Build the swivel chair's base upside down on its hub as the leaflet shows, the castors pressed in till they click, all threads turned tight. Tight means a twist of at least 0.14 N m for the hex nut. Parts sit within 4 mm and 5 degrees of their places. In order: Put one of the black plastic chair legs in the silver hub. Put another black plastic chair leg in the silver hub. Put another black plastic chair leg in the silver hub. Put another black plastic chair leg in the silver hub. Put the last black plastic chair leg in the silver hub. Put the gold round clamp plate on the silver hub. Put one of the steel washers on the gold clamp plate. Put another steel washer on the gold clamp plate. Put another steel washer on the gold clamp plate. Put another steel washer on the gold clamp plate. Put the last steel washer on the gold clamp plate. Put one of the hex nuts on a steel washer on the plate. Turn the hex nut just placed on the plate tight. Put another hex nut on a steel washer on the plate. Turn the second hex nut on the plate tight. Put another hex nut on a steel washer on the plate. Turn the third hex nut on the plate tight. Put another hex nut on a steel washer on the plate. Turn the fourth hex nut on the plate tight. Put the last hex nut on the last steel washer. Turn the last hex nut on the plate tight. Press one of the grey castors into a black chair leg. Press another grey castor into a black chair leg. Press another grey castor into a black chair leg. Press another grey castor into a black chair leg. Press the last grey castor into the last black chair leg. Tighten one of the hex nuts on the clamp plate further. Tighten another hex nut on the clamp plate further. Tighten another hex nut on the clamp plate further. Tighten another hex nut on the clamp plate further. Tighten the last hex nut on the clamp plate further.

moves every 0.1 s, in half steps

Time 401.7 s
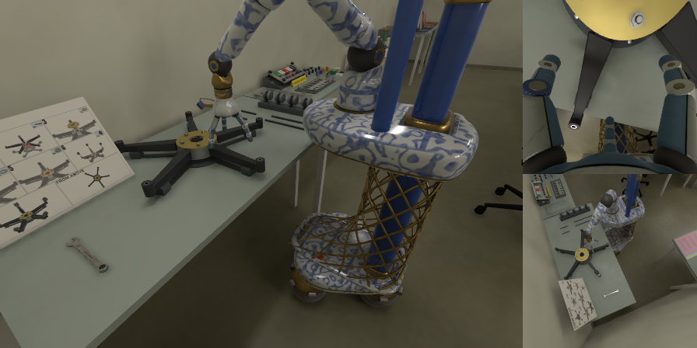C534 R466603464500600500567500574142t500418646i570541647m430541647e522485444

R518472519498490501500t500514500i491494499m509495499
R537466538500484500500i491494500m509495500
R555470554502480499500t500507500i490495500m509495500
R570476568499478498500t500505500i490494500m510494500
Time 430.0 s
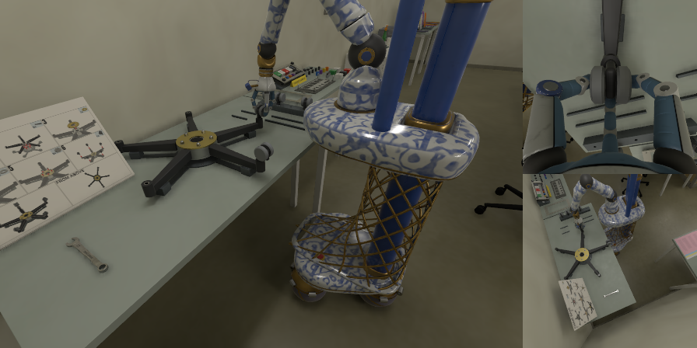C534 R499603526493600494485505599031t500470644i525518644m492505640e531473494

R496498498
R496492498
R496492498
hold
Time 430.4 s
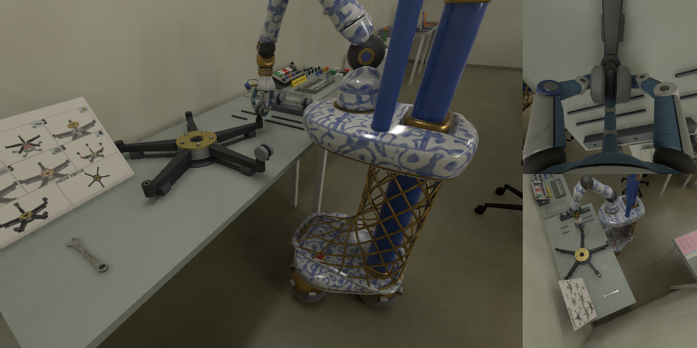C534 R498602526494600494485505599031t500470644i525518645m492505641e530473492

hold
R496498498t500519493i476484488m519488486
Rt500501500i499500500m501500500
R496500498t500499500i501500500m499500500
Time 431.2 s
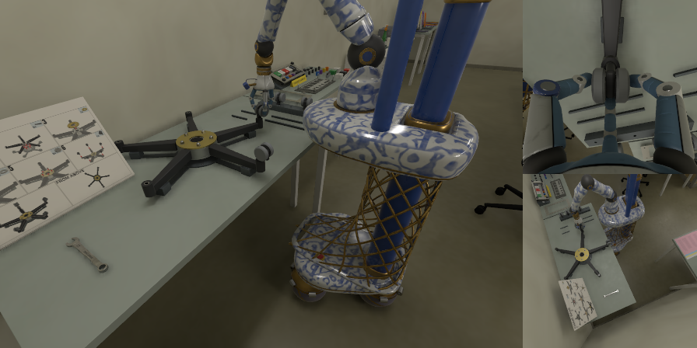C534 R497601525496600497486503599042t500465645i528520645m485510644e530472489

R487482489504502495500t500487502i511503501m479511502
R489482491504500495500t500491502i508501501m476513501
R490484493504500495500t500499501i503499501m484509501
R492490496t500503500i499498500m495503501
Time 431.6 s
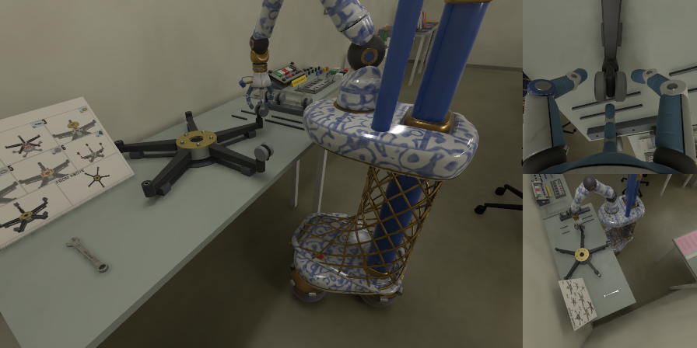C534 R495597523500600499487501599071t500456647i537521647m463522646e529472484

R496496498502500499500t500504500
hold
hold
R502484499
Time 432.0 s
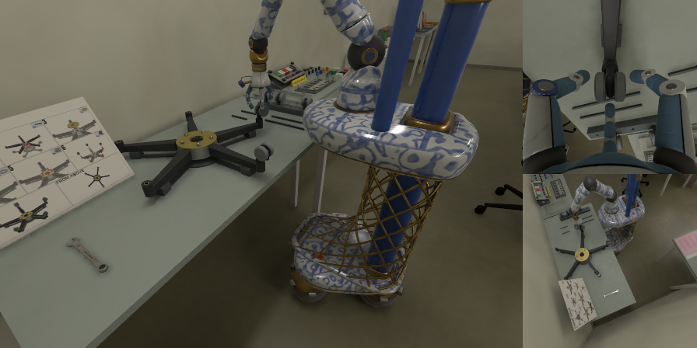C534 R495597523500600500486500599066t500459647i536521646m464521647e529472483

R502468503
R513456518
R524454537
R537466559
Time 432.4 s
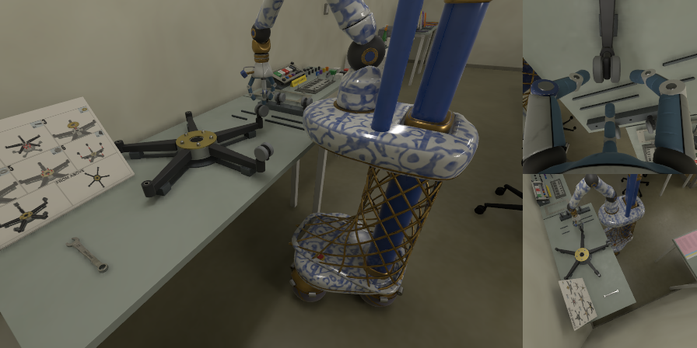C534 R497589527500600500486500599066t500459647i536520646m464521647e535468483

R548482574
R552496581
R551502579
R544512569
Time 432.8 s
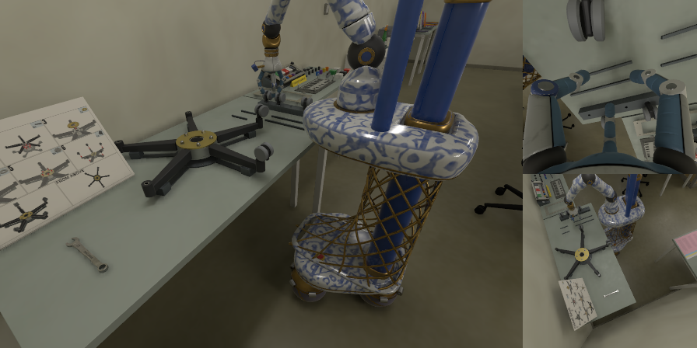C534 R509587545500600500486500599066t500459647i536520646m464521647e537468491

R538520557
R524524537
R513522518
R503514505
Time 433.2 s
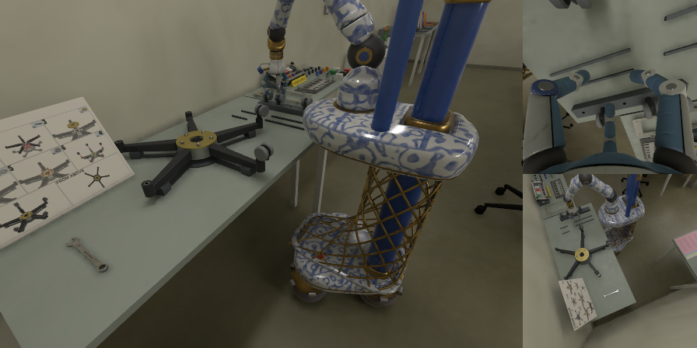C534 R513592552500600500486500599066t500459647i536520646m464521647e536471498

hold
R500500500
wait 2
B504502500
B512506500
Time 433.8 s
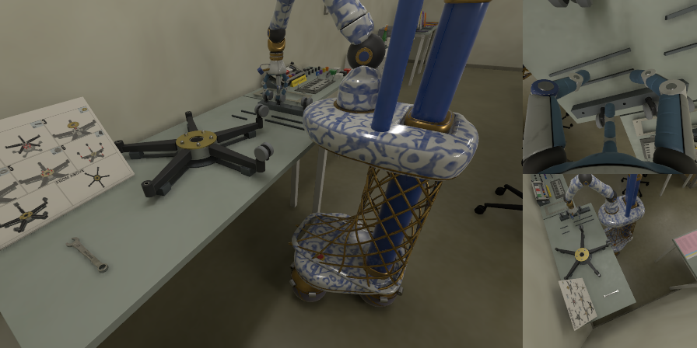C534 R513592552500600500486500599066t500459647i536520646m464521647e535471499

B521510500
B528514501
B534517501
R500500500 B538519500
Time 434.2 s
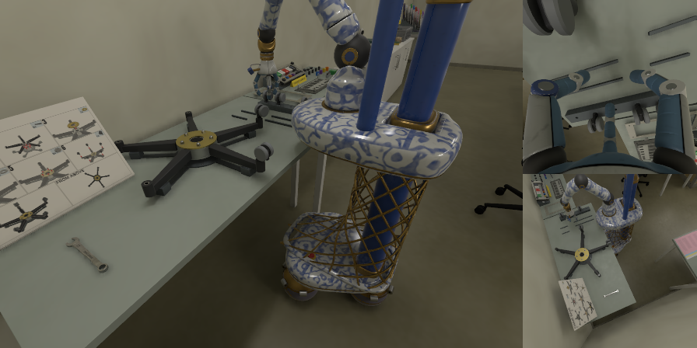C534 R501592553500600500486500599066t500459647i536520646m464521647e523471500

B541520500
B541520500
B539519500
B535517500
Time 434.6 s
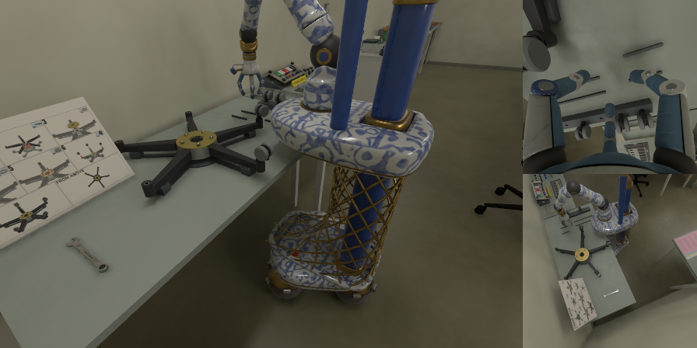C534 R482592557500600500486500599066t500459647i536520646m464521647e505471504

B529514500
B522511500
B514507500
hold
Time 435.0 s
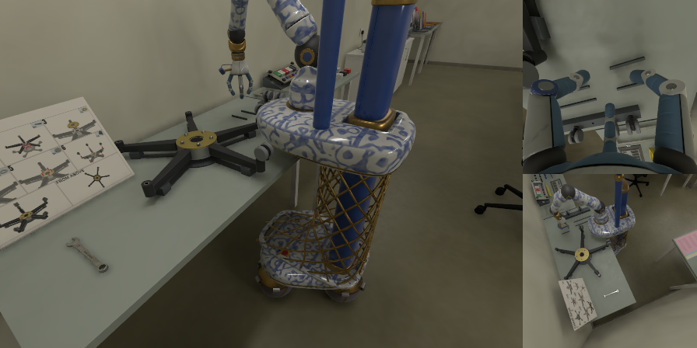C534 R471592558500600500486500599066t500459647i536520646m464521647e494471505

hold
hold
hold
hold
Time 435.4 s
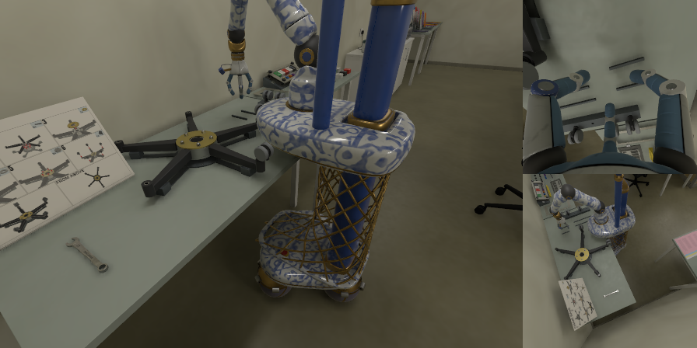C534 R471592558500600500486500599066t500459647i536520646m464521647e494471505

hold
R501498502
R506486508500498500500
R514474520500494500500
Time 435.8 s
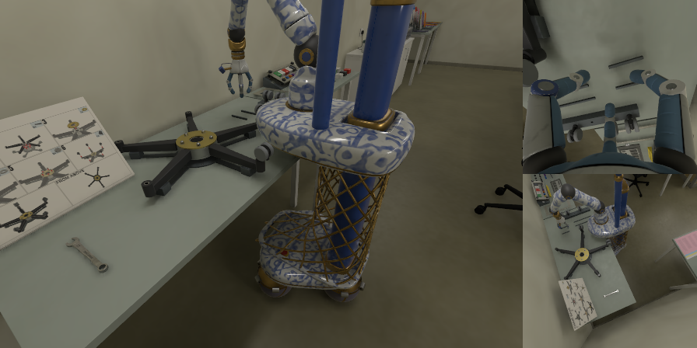C534 R472590560500600500485500599066t500459647i536520646m464521647e494471505

R528470544500492500500
R543476568500490500500
R552486583500488500500
R556494590500486500500
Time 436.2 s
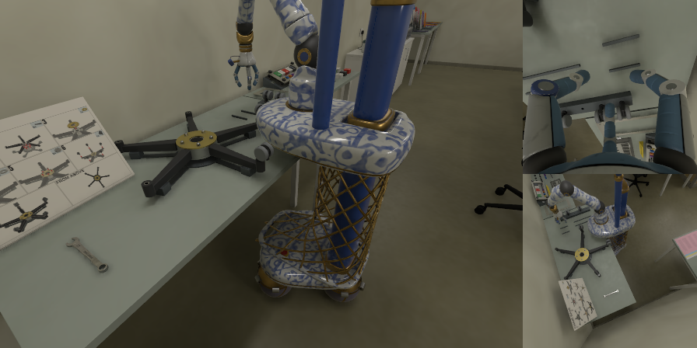C534 R481586574500600500477500597066t500459647i536520646m464521647e498471512

R560500592502486499500
R561502594502486499500
R559506593502486499500
R559510593500486500500
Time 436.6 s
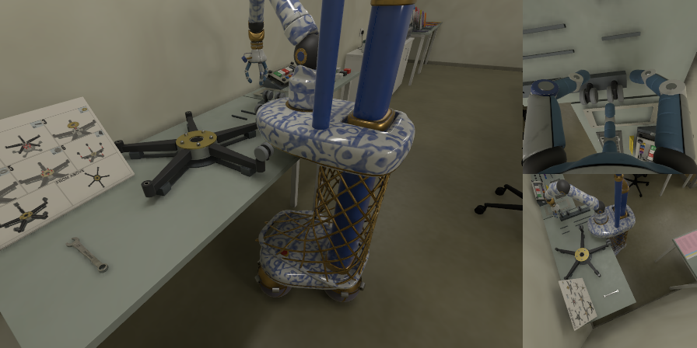C534 R492587591500600500469500595066t500459647i536520646m464521647e502477525

R559518590500484500500
R557524587503486500500
R543538568503488500500
R528550544502492499500
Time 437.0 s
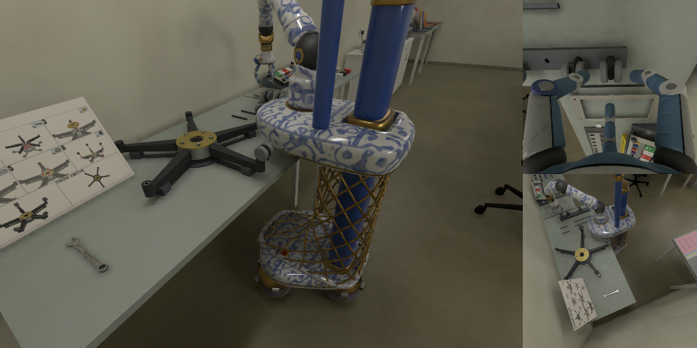C534 R504593610500600499458501591066t500459647i536520646m464521647e507487539

R513548522502496499500
R503536508
R500520500
hold
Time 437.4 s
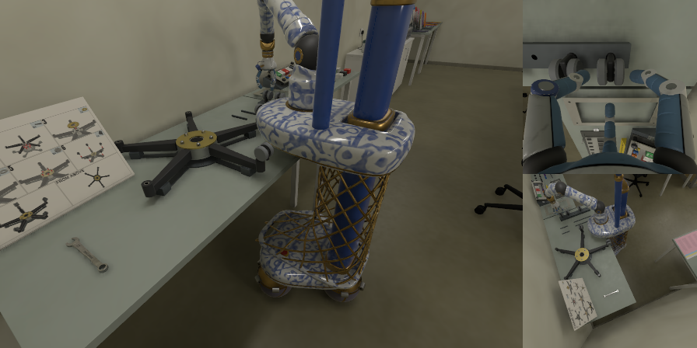C534 R505600612500600500457500590066t500459647i536520646m464521647e507492543

R499500498
hold
hold
hold
R499512498
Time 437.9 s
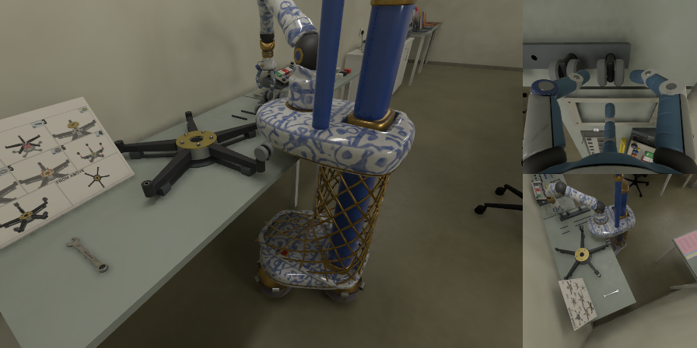C534 R505600611500600500457500590066t500459647i536520646m464521647e507492543

R497526495500498500500e491514504
R495540496e489522508
R496546498t500503500i498499500m502498500e492524513
R499540498t500504499i495497499m505497499e496520512
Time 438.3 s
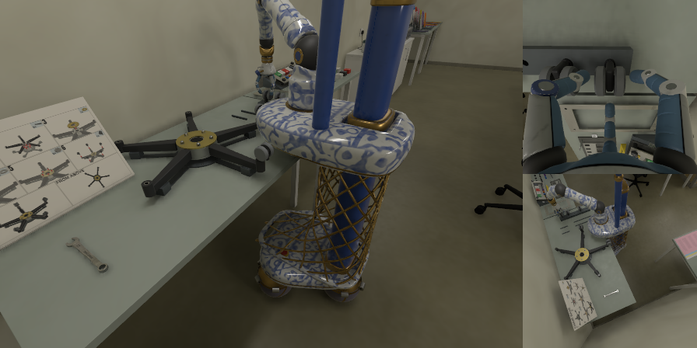C534 R504608611500600500457500590065t500460647i535520646m464521647e505496545

R500528500t500517496i480488494m521488494
R500514500t500501500i499499500m501499500
R500504500t500511497i487493496m513493496
Rt500497501i504501502m497502503
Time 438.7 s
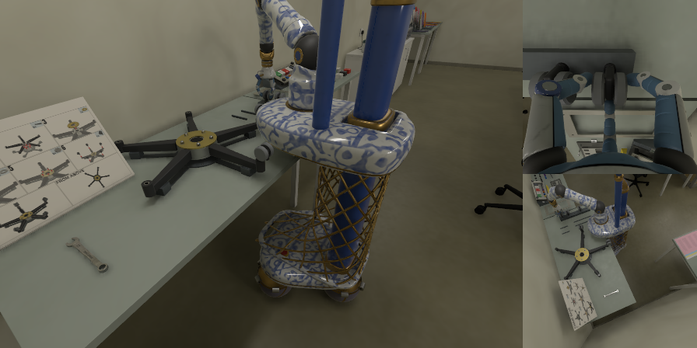C534 R504611611500600500457500590048t500466646i528517645m474515645e505498546

Rm501500502
Rt500504500i495495499m503498500
Rt500523492i473483487m525486486
Rt500537482i458475471m539477470
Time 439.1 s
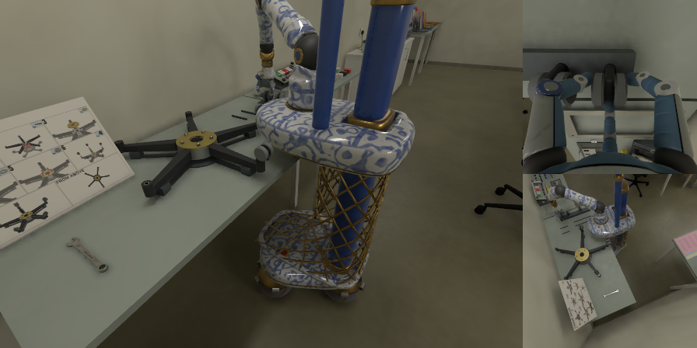C534 R504612611500600500457500590043t500467646i528517646m479512644e505498546

Rt500539477i455473464m539478466
Rt500538478i456473465m537479469
hold
Rt500537480
Ri457471465
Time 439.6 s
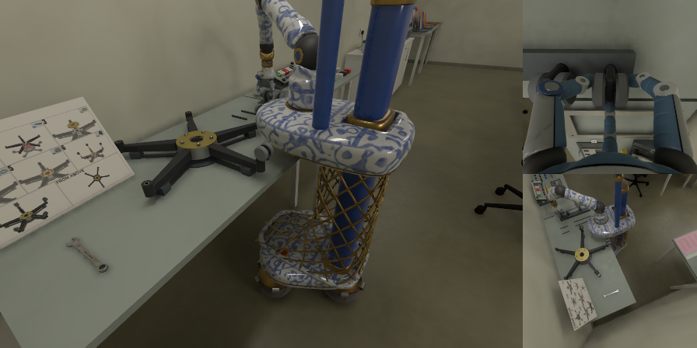C534 R504612611500600500457500590040t500469645i526517645m481511643e505498546

hold
R500496500
R500480500
R499462498
R486442490500494500500
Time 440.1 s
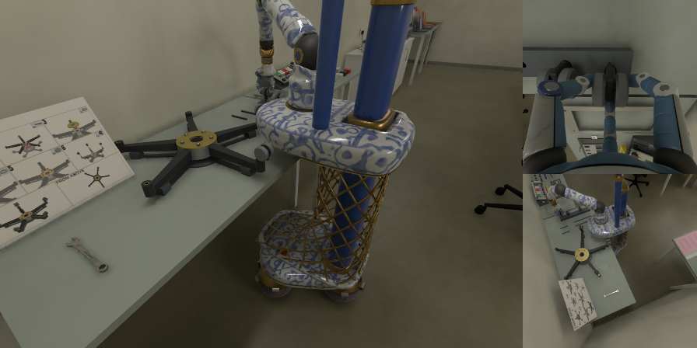C534 R504606610500600500456500590040t500469645i526517645m481511643e505495545

R466434480500488500500
R440442464500482500500m536479471
R421458451500476500500
R410470446500474500500i458470465
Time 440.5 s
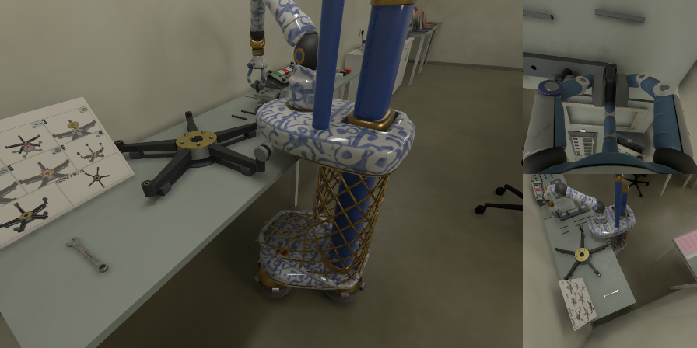C534 R490595602500600501443499582040t500469645i526517645m481511643e502487536

R409478444497476500500
R408482443497476500500
R406484444500476500500
R406486444500476500500
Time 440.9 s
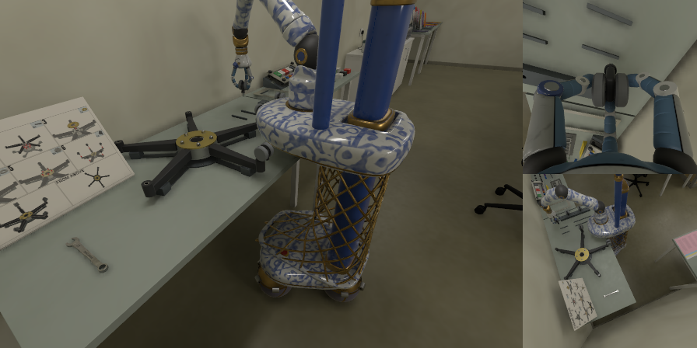C534 R471592590500600501430500571040t500469645i527517645m482511643e496483528

R406486444498474501500
R406486444498474501500e466500463
R408486443500476500500t500537479i458469464m536480471
R408486443500476500500
